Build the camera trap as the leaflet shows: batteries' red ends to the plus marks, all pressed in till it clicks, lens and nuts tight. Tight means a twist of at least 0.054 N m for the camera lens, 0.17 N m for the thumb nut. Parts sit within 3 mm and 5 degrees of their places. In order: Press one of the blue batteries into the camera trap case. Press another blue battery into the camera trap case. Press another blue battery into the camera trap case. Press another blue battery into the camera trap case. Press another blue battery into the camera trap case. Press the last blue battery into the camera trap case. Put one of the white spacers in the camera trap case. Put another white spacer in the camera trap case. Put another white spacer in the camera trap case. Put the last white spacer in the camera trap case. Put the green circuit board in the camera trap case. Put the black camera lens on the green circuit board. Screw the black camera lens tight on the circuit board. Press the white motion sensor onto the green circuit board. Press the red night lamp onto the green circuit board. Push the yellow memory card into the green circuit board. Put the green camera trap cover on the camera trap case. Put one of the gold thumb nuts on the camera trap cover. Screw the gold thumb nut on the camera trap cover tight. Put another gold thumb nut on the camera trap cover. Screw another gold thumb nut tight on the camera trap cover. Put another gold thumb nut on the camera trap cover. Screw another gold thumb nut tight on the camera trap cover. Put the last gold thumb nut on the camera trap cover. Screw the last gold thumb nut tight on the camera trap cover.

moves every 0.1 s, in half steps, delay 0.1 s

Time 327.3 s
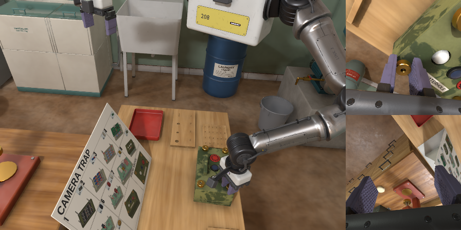C539 R438587468501600502584500445094e411576537 L551683383500600500459500591023e626601392

hold
hold
hold
hold
L500500500500450500500
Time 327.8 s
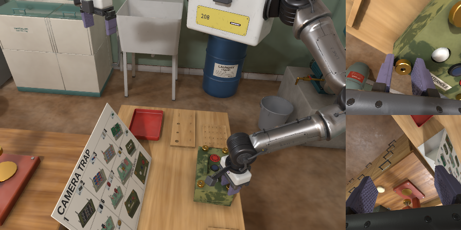C539 R438587468501600502584500445094e411576536 L551682383500600499462500592031e626601392

L500500500500400500500e503512506
L500502500500374500500
L500500500500372500500
L500502500500374500500
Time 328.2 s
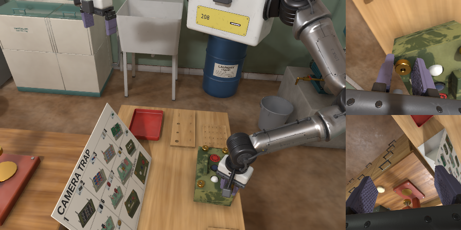C539 R438587468501600502584500445094e411576536 L550682381500600500408500538031e627604394

L500502500500374500500
L500502500500374500500
L500500502500374500500
L500500502500374500500
